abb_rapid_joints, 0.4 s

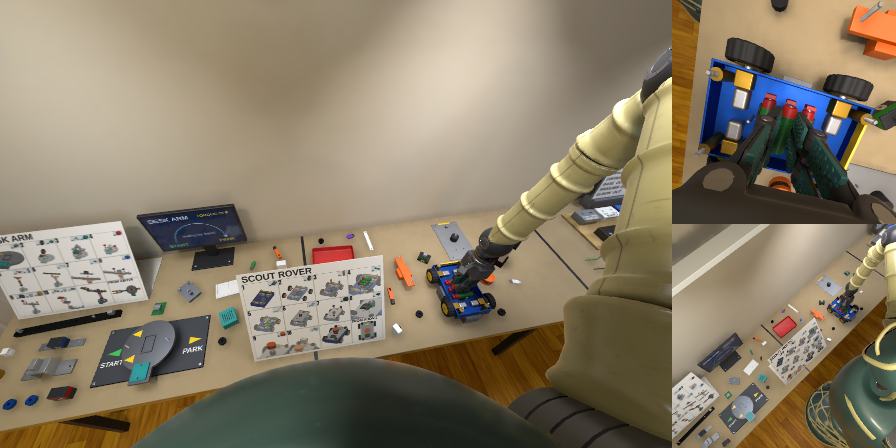R joints 122 41 -12 111 137 9 92, 517 -531 846, 0 9 -100, 100 -1 0, 17. Torso joints 827. Base. Camera 128 -16 1674, 66 -12 -74, -18 -98 0
MoveAbsJ [121.6,41.0,-11.6,110.6,137.4,8.7,91.7], vmax, fine, tool0;
g_MoveTo 17.0;
Set_torso [826.9];
Set_base [0.0,0.0,0.0];

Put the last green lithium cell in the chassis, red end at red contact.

MoveAbsJ [120.9,41.4,-11.3,110.0,137.2,8.4,91.6], vmax, fine, tool0;
g_MoveTo 0.2;
